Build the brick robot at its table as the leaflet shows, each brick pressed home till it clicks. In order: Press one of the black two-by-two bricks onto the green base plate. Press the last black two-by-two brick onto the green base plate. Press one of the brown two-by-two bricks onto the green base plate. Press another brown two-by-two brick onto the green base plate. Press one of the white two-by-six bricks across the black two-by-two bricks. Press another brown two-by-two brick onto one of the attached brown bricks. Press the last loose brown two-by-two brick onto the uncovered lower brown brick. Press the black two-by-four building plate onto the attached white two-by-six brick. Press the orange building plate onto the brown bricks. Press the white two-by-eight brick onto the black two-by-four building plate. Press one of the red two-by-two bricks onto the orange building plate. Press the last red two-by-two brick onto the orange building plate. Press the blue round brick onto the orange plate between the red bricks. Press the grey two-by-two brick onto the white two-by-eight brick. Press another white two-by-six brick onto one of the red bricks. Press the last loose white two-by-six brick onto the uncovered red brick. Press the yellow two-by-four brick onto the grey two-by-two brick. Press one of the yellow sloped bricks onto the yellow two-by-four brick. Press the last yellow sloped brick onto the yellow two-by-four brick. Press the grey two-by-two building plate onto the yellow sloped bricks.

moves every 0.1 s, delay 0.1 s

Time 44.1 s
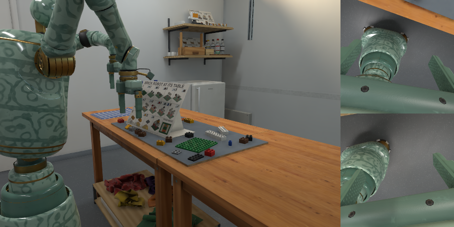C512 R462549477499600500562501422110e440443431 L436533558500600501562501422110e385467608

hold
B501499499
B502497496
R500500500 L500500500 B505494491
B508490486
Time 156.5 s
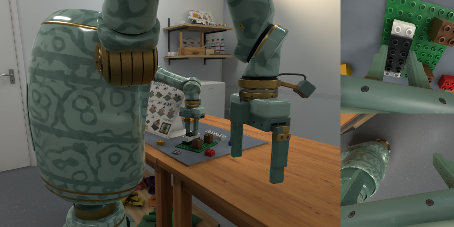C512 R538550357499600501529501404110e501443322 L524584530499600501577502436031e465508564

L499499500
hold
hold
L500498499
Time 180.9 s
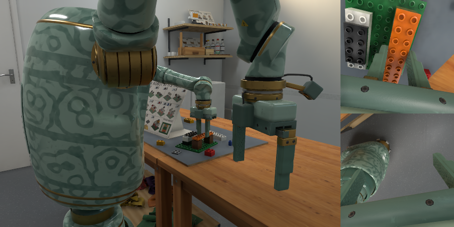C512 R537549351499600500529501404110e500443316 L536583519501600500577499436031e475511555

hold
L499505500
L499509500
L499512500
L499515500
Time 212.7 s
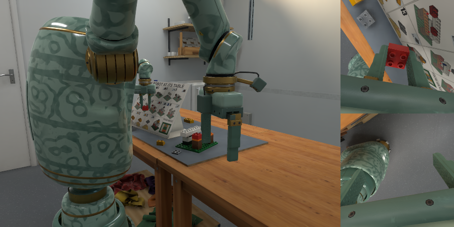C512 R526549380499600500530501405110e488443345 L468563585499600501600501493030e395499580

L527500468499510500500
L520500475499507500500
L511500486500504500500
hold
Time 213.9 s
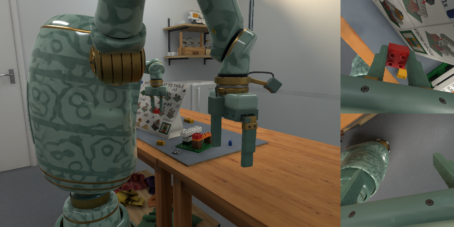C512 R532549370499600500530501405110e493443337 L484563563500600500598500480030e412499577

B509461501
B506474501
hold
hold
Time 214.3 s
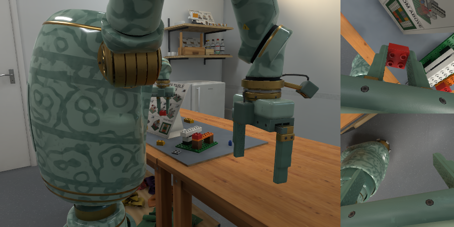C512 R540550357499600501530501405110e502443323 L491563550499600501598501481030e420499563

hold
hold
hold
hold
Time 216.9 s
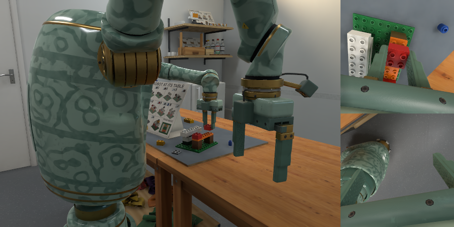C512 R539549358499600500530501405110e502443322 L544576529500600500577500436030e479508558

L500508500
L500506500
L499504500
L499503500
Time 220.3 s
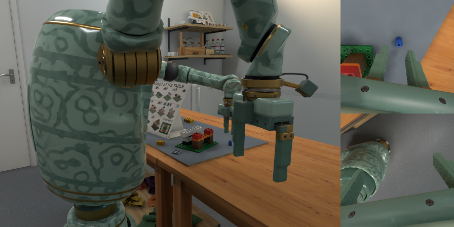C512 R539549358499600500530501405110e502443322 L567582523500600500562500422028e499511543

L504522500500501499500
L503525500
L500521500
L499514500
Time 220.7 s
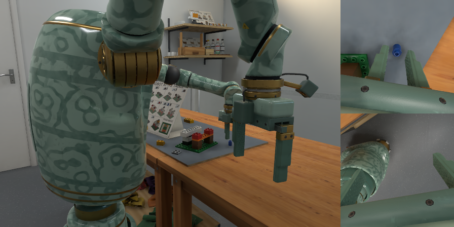C512 R540549358499600500530501405110e502443322 L568590523500600500561500421028e500515541

L500508500
hold
hold
hold
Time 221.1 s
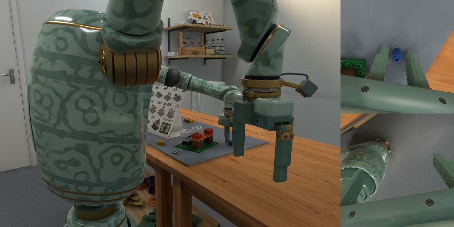C512 R539549358499600500530501405110e502443322 L568593523500600500561499421028e501517540

L499499500501500500485
hold
L500500500500500500500
hold
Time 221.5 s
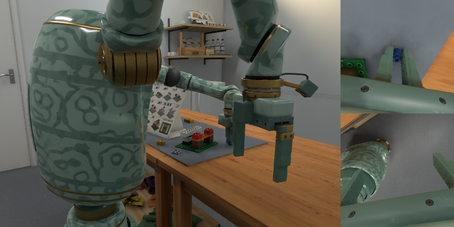C512 R539549358499600500530501405110e502443322 L568593523500600501562500421015e501517540

L500500500500500500493
L499499500500500500492
L499499500500500500493
hold
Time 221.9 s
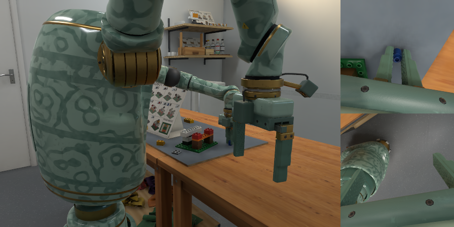C512 R539549358499600500530501405110e502443322 L568593523500600500561500421014e501517540

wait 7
L500499499
hold
hold
hold
L500488500
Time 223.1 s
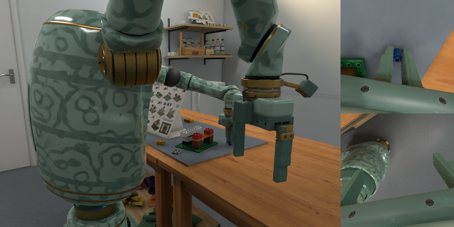C512 R539549358499600500530501405110e502443322 L568593523500600500561500421014e501517540

L499474500500499500500
L496462500500497500500
L491457499500495500500
L479458497500493501500
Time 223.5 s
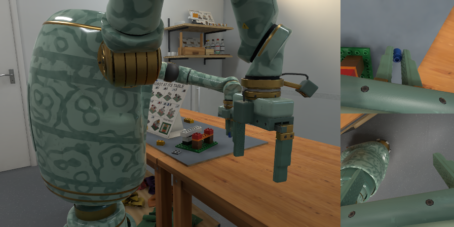C512 R539549358499600500530501405110e502443322 L567581523501600501564500423014e500512543

L465465495499492501500
L454478494499492501500
L450492494500493501500
L455503494500493501500
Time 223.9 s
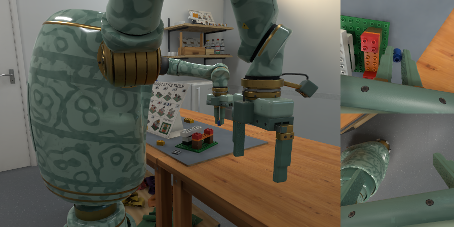C512 R539549358499600501530501405110e502443322 L552569521501600501572499431014e489504553

L464510495499494501500
L478515497499496501500
L490517499
L497512499
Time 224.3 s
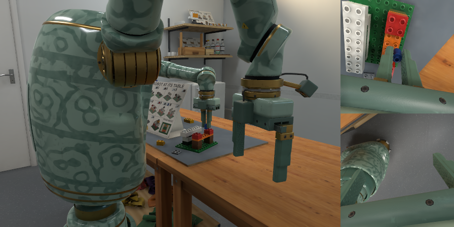C512 R539549358499600501530501405110e502443322 L539574520501600500577499436014e479506558

hold
hold
hold
L500504501
L500509501501500499500
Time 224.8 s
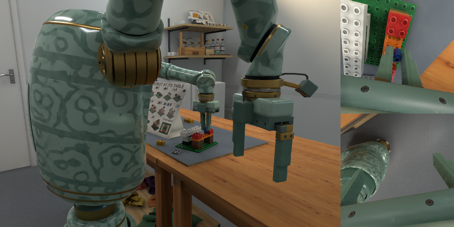C512 R539549358499600500530501405110e502443322 L539576519501600500577500436014e479507558

L500509500
L500506500
L500503500
L500502500
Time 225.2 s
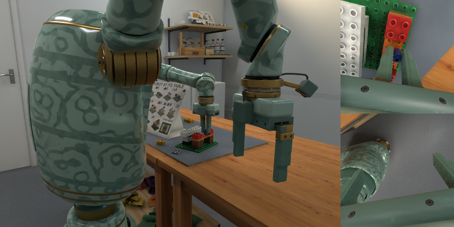C512 R539549358499600500530501405110e502443322 L539579520501600501577500436014e479509558

hold
L499501500
hold
hold
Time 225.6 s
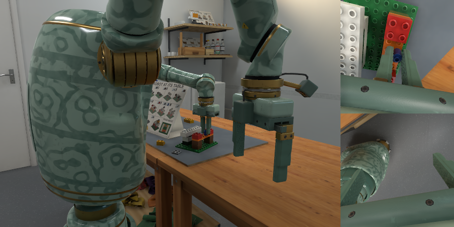C512 R539549358499600500530501405110e502443322 L539580520501600501577500436014e479509558

L500503500
L500505500
L500506500
L500506500
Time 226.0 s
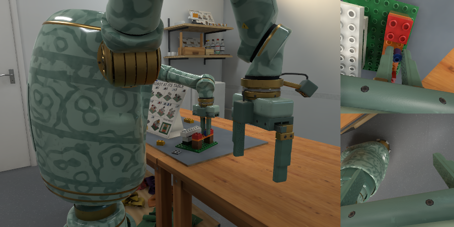C512 R539549358499600500530501405110e502443322 L539581520501600501577499436014e479510558

hold
hold
L500503500
L499500500500500500515
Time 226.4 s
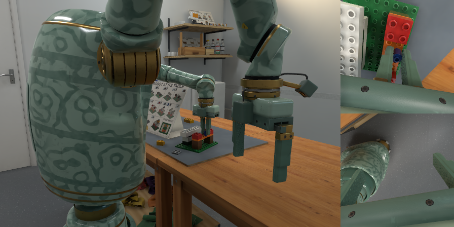C512 R539549358499600501530501405110e502443322 L539581520501600501577500436014e480510558

L499499500
hold
hold
L500497500
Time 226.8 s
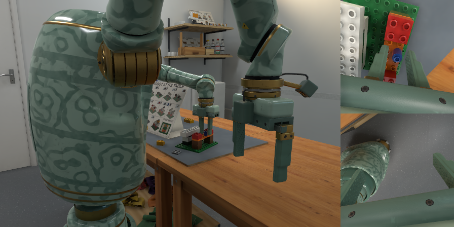C512 R539549358499600500530501405110e502443322 L539581520501600501577500436029e479510558

L500488500500499500500
L497479501500498500516
L485477507500493500500
L471482514500487500500
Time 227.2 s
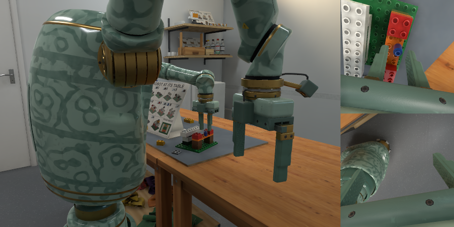C512 R540549358499600500530501405110e502443322 L538575520501600501578499438029e479507559

L461491520500483500500
L455499523500482501500
L454504524499482501500
L455505526499482501500
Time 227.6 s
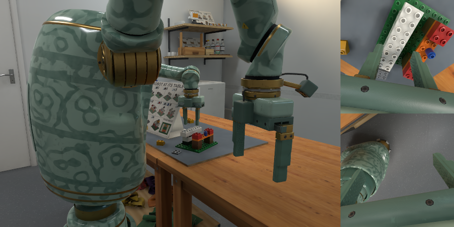C512 R539549358499600501530501405110e502443322 L521572529501600501591499459045e462505565

L455505528500482501500
L457505529500482501500
L458505531500481501500
L459505532500481500500
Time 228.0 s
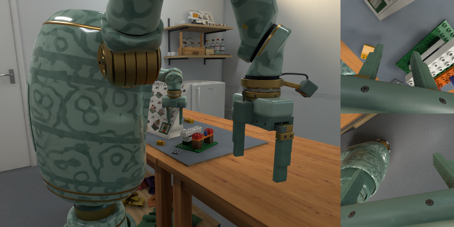C512 R539549358499600501530501405110e502443322 L503574541501600501599500485045e439503566

L460505533500482500500
L460505533500482500500
L461505533500482501500
L461505534500482501500
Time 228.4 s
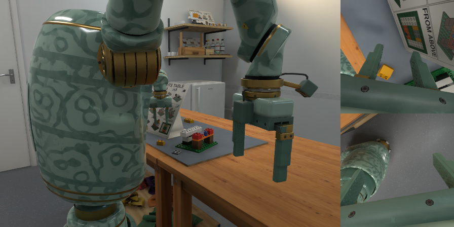C512 R539549358499600501530501405110e502443322 L486576556501600501599499512045e419499562

L461505534500482500500e468494484
L461504534500482500500
L461504534500482500500
L461505534500482500500
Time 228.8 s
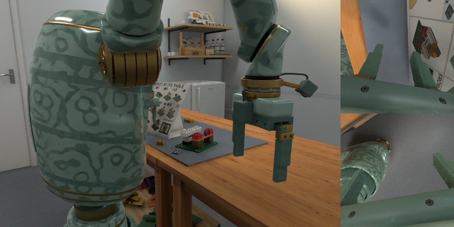C512 R539549358499600501530501405110e502443322 L469578570500600500592500538045e405495556

L462505533500482500500e483500488
L463505532500483500500
L468504528500485500500
L473503523500487501500
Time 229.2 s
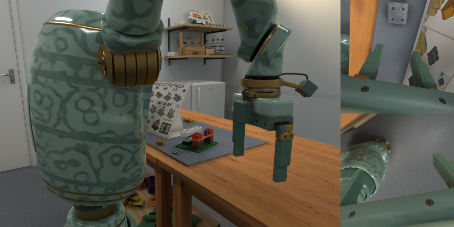C512 R539549358499600501530501405110e502443322 L453581585501600500579500561045e398494551

L479502518500490501500
L484501514501493500500
L491501508501496500500
L497500503
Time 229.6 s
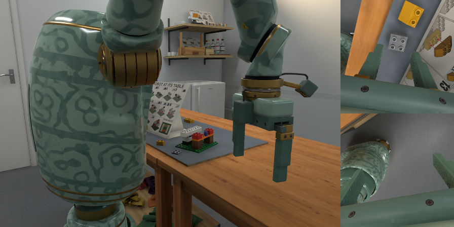C512 R539549358499600500530501405110e502443322 L445582592500600500570500571045e396494550

hold
hold
L500510499
L500520499e504508504
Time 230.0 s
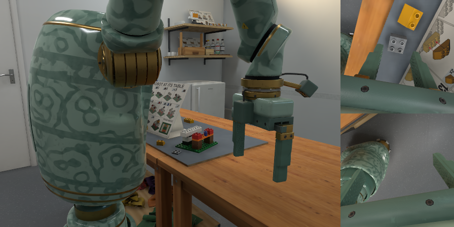C512 R539549358499600500530501405110e502443322 L445582592500600500570500571045e396494550

L500524500e505511505
L500521500
L499514500
L500508500
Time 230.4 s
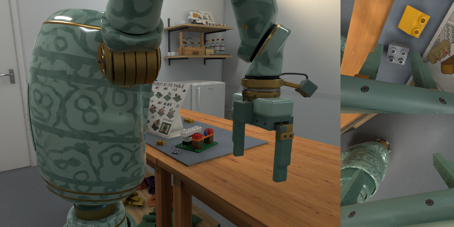C512 R539549358499600500530501405110e502443322 L445592592500600500570500571045e399497552

hold
hold
hold
L500500499500500500485
hold
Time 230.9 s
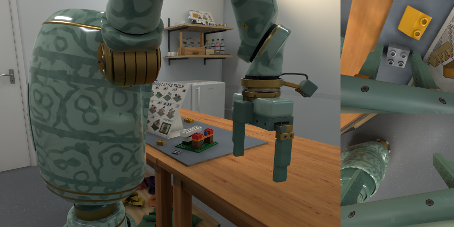C512 R539549358499600500530501405110e502443322 L445593592500600500570500571045e400498552

hold
hold
L500499500500500500490
L500499500500500500490
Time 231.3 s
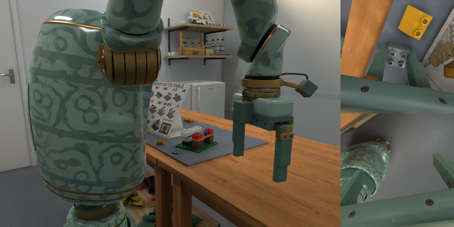C512 R539549358499600500530501405110e502443322 L445593592500600500570500571031e400498552

L500500500500500500490
L499500500
hold
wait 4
L500488500
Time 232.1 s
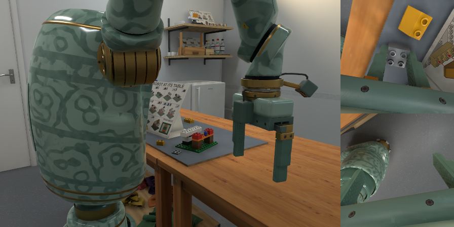C512 R539549358499600500530501405110e502443322 L445593592500600500570500571030e400498552

L501475499
L504464496
L509459492e491490492
L520461485500499500500e495493495
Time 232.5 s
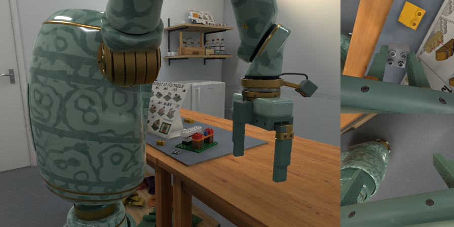C512 R539549358499600500530501405110e502443322 L446582591500600500570500571030e397495550

L530467477e501495500
L537476471499499500500e508498506
L541484468499499500500e514502511
L543491467499499500500e519505515
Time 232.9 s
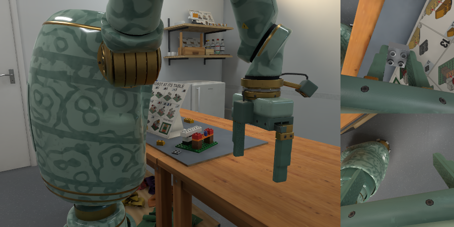C512 R539549358499600500530501405110e502443322 L459569581500600501569500573030e396492549

L544495466499499500500e523506517
L543496466e527508518
L543497466499499500500
L543496467500498499500
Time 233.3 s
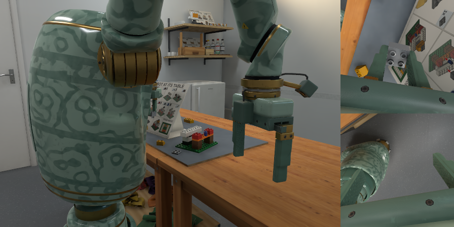C512 R539549358499600500530501405110e502443322 L478567566500600500568500574030e406495556

L543497467
L543497467
L543497466499499500500
L543496467
